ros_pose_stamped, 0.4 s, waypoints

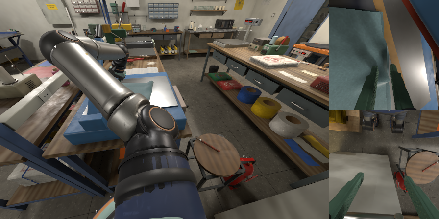R 346 27 1165, 0 0 -100, 0 100 0, 80. L -150 696 994, -43 5 -90, -88 20 43, 22. Camera 54 82 1352, 13 73 -67, 99 -17 0
right_pose: {position: {x: 0.3463, y: 0.0269, z: 1.1654}, orientation: {x: 0.000, y: -1.000, z: 0.000, w: 0.000}}
right_gripper: {position: 0.0800}
left_pose: {position: {x: -0.1502, y: 0.6959, z: 0.9943}, orientation: {x: 0.612, y: -0.759, z: -0.159, w: 0.154}}
left_gripper: {position: 0.0219}

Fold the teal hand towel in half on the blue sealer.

right_pose: {position: {x: 0.3464, y: 0.0267, z: 1.1654}, orientation: {x: 0.000, y: -1.000, z: 0.000, w: 0.000}}
left_pose: {position: {x: -0.1256, y: 0.6917, z: 1.0293}, orientation: {x: 0.659, y: -0.720, z: -0.162, w: 0.143}}
left_gripper: {position: 0.0352}
